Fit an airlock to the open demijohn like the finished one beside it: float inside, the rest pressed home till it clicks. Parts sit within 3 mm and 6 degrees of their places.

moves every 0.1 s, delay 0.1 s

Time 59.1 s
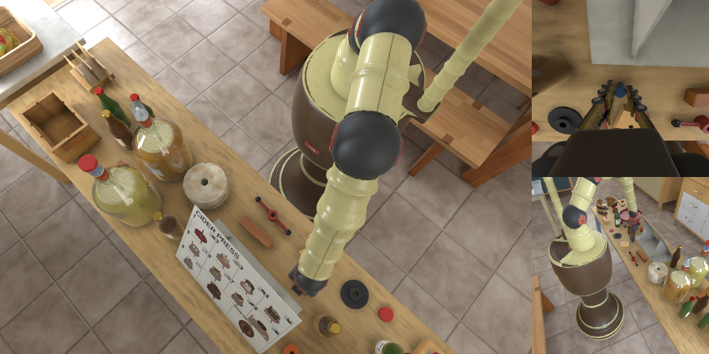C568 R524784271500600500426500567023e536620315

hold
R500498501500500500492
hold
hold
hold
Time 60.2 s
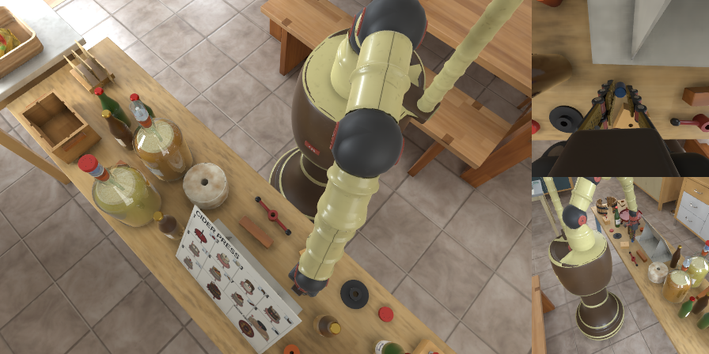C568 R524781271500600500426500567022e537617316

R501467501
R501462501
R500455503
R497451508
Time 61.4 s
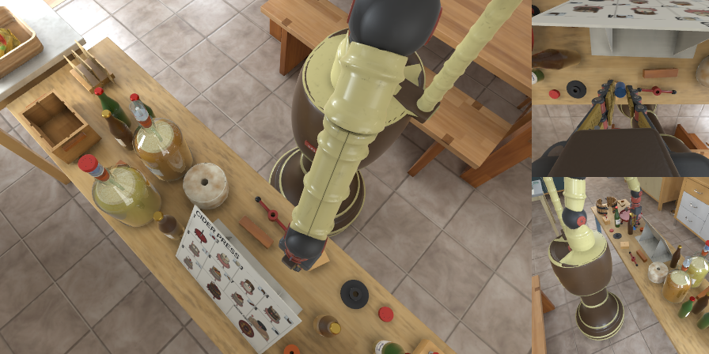C568 R514732286500600499426501567022e537576346

R479462530
R479463529
R478462530
R478461531
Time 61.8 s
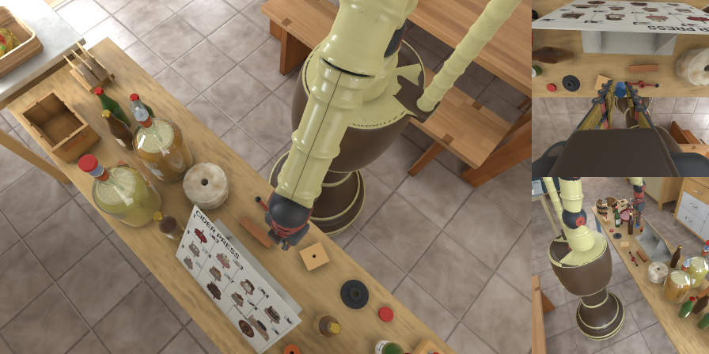C568 R505717298500600499426501567022e537566360

R476463532
R473466532
R470470533
R469473534
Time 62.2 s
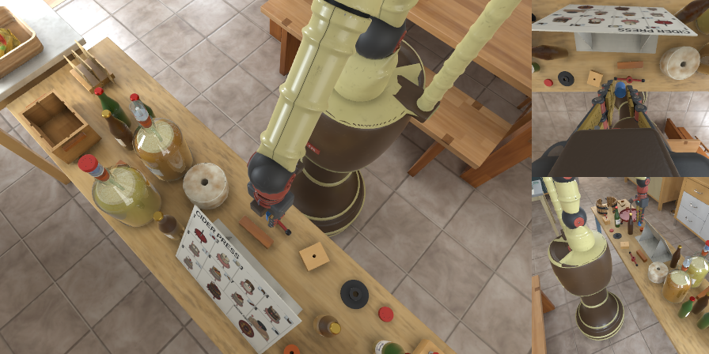C568 R496702310500600499426501567022e538559374

R467476534
R464479534
R462483534
R461483533
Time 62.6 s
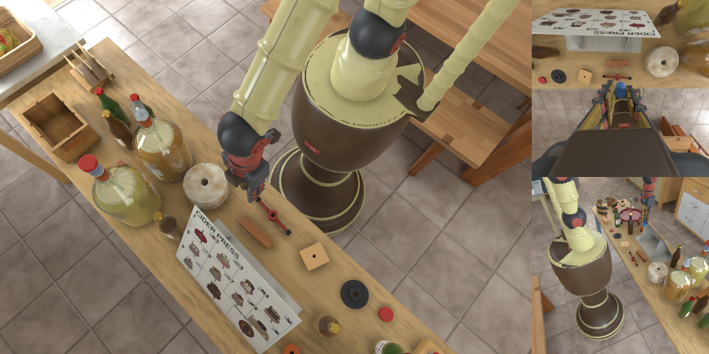C568 R482694324500600499426501567022e537556382

R460483532
R460483532
R460484532
R460483533
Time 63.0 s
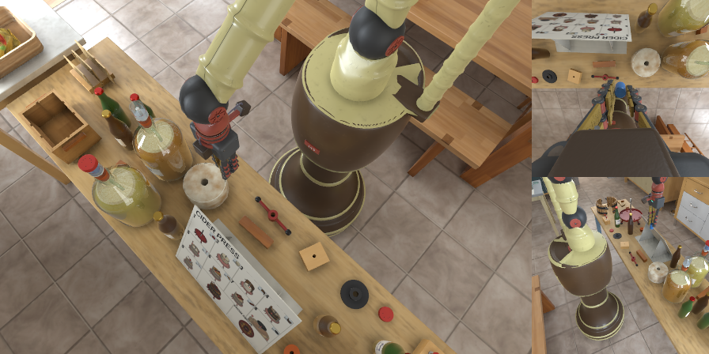C568 R467687336501600499426501567022e534555387

R460483533
R462484534
R462484533
R461484533
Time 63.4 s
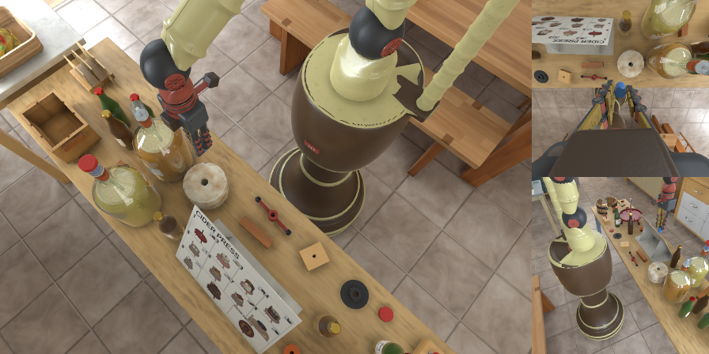C568 R451681349501600499426501567022e529555390

R461486533
R461489533
R460492533
R460495532
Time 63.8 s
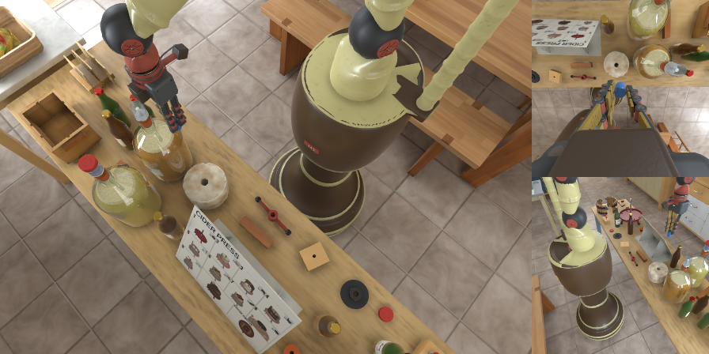C568 R435676362501600499426501567022e521557393

R460499530
R460504529
R464508525
R468510521
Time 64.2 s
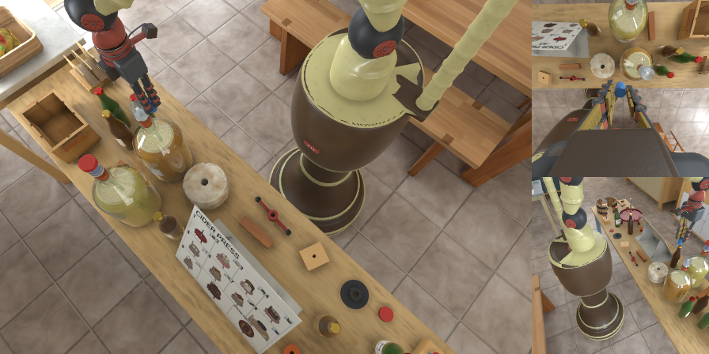C568 R418677375501600499426501567022e509562395

R474509517
R480507515
R486505511
R490503508
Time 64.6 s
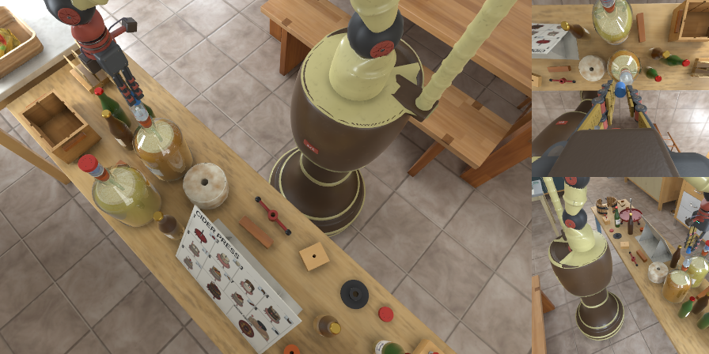C568 R408681382501600500426501567022e501567397

R495501504
hold
hold
hold
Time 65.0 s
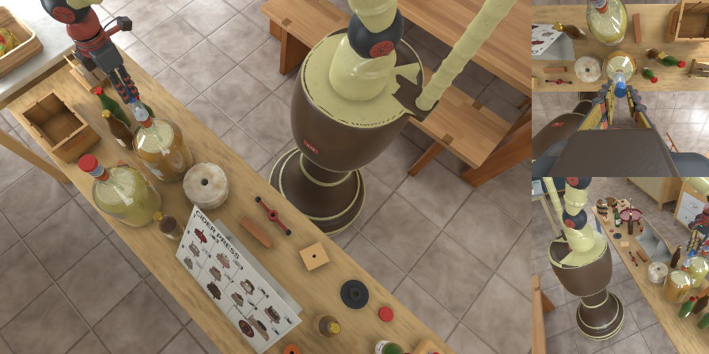C568 R405682383500600500426500567022e500568397

hold
hold
hold
R503498499
hold
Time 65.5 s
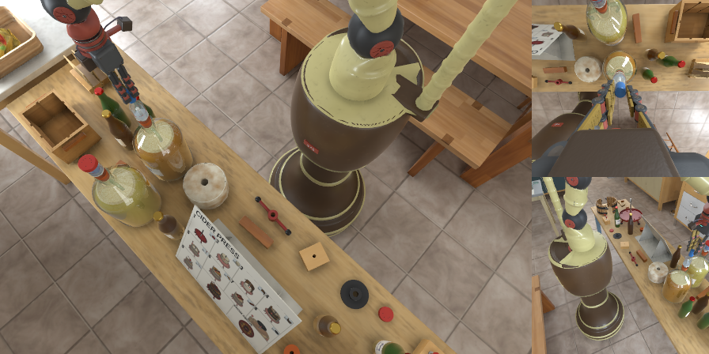C568 R405682383500600500426500567022e500568397

hold
hold
hold
R502500500
R502501500
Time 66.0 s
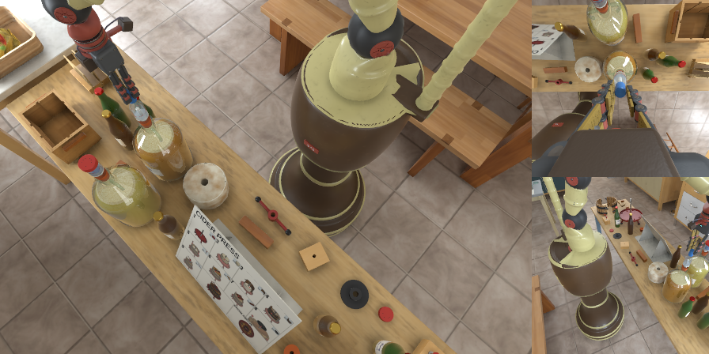C568 R406682383500600500426500567022e500567397

R502503500
R502504500
R502507500
R502509500
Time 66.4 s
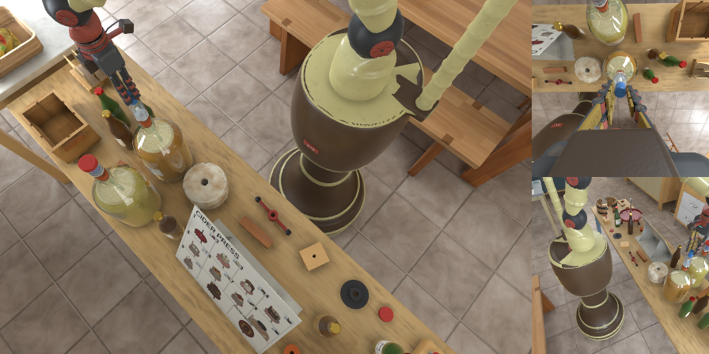C568 R406684383500600500426500567022e499568397

R502510499
R502510499
R502510500
R502510500
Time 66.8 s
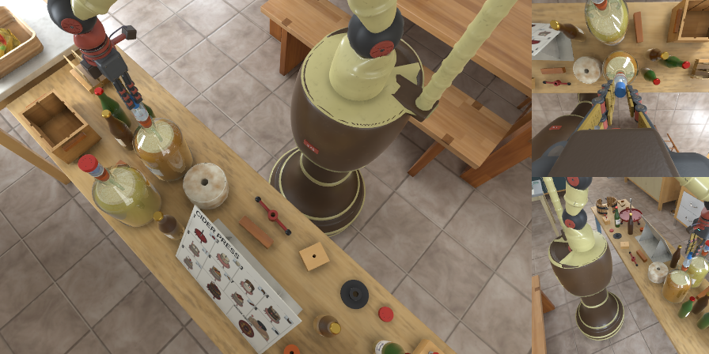C568 R406689382500600500426500567022e497570397

R502508500
R502507500
R502505500
R503503500
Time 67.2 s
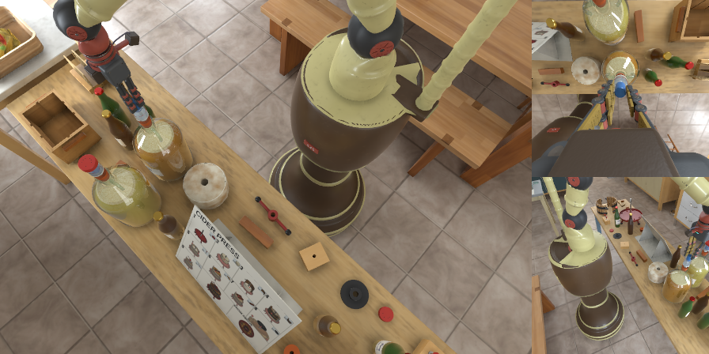C568 R406693382500600500426500567022e496571396

hold
hold
hold
R501498501
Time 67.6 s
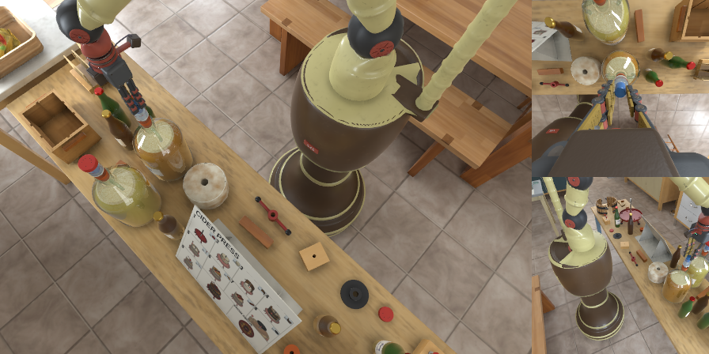C568 R406694382500600500426500567022e496571396

R500499501500500500514
R500499501500500500508
hold
hold
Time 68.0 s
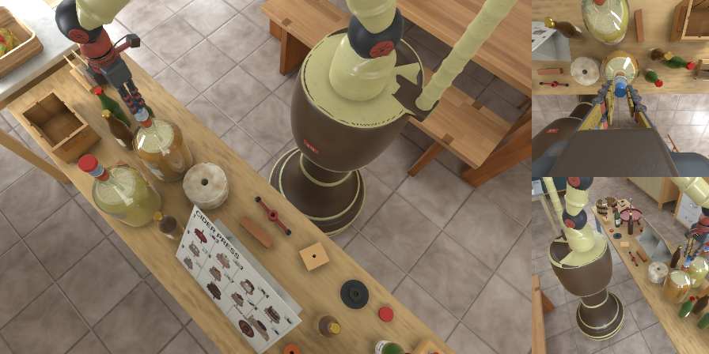C568 R406694383500600500426500567024e496572396

hold
hold
R502498500
hold
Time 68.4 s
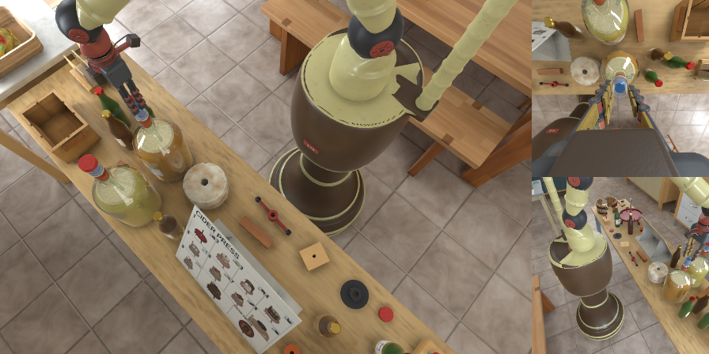C568 R406694383500600500426500567031e496572397

hold
hold
R502492500
R503485499
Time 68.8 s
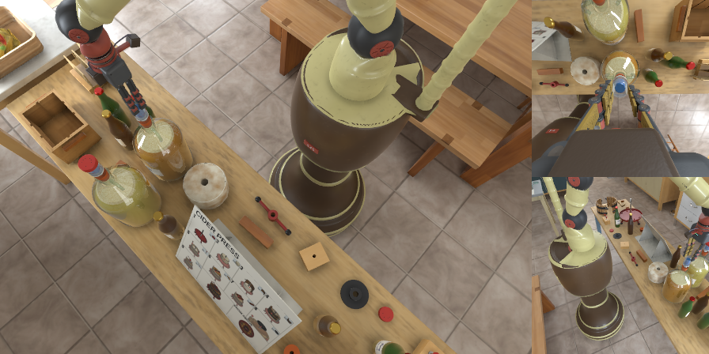C568 R406694383500600500426500567031e496571397

R507479496
R514478491500500500531
R524482484
R534488477
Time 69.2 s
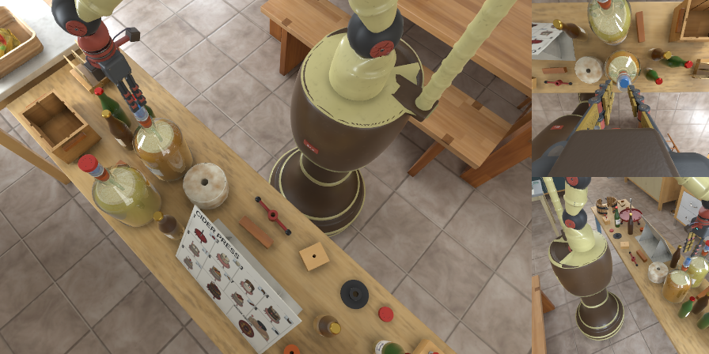C568 R410686379500600500426500567031e502567396

R542497471
R546501467
R548505466
R548505467
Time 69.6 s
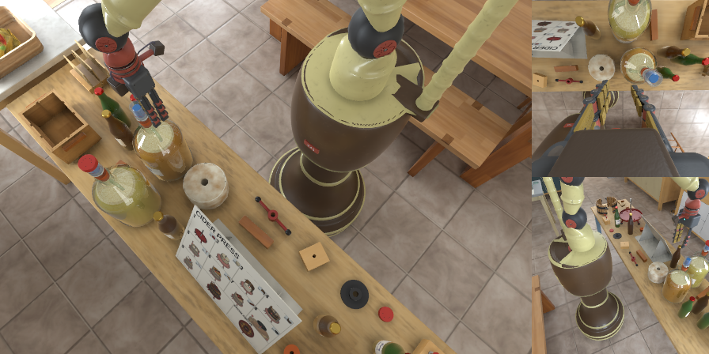C568 R428687366499600500426499567052e514561392

R549505468
R550506468
R551506467
R552507466
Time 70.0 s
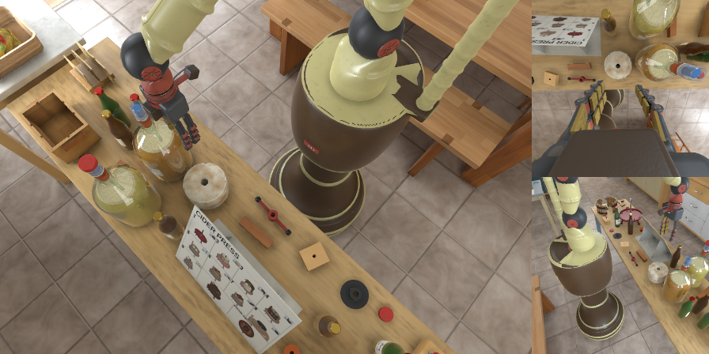C568 R445689355499600500426499567062e522559389

R551507466
R550508466e515495489
R548508466
R547508466
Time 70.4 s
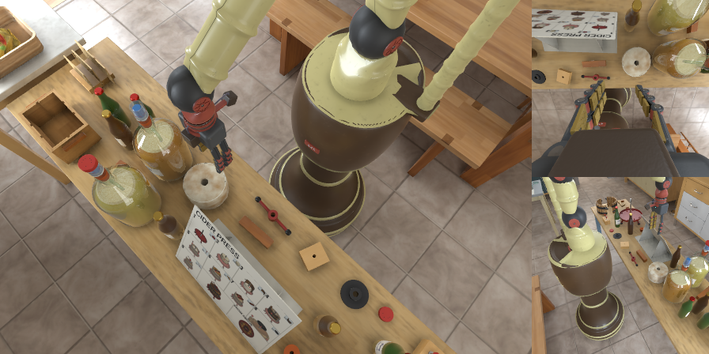C568 R468693338499600501426499567062e533556385

R547511467
R547512468
R546513469
R546514468
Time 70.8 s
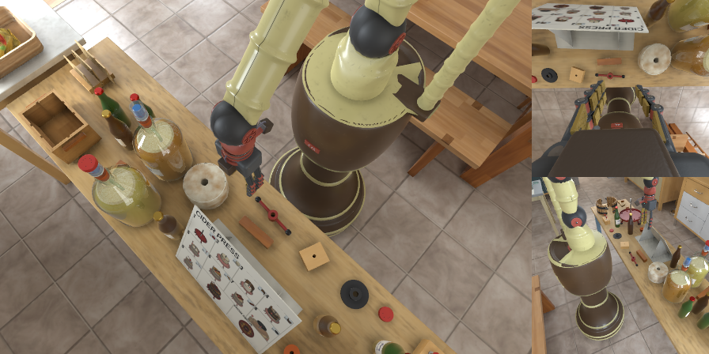C568 R486698325499600501426499567062e538556380

R545517468
R544521468
R543522468
R543521468
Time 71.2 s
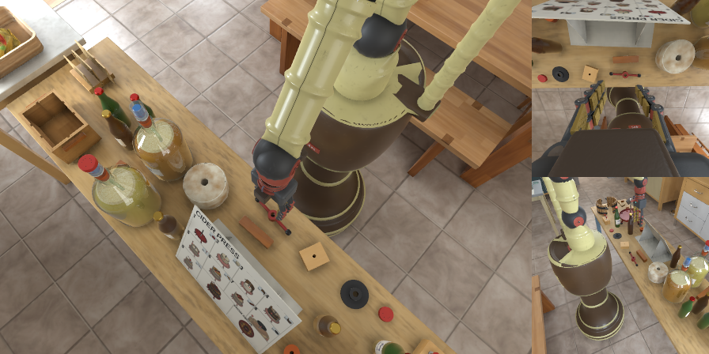C568 R504707311499600501426499567062e541559370

R543520468
R544521470
R546523469
R546523468
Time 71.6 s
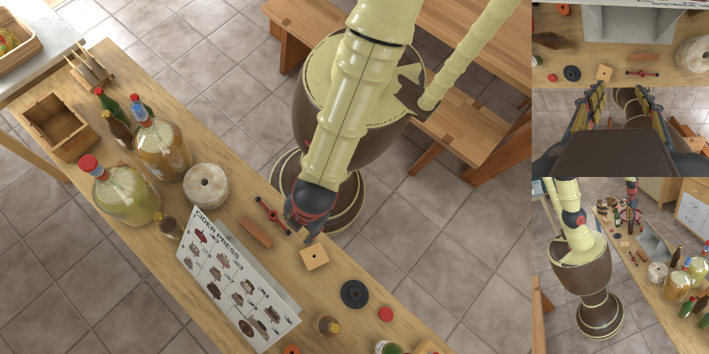C568 R522716298499600501426499567062e545564359

R546522468
R545521469
R545520469
R545520469
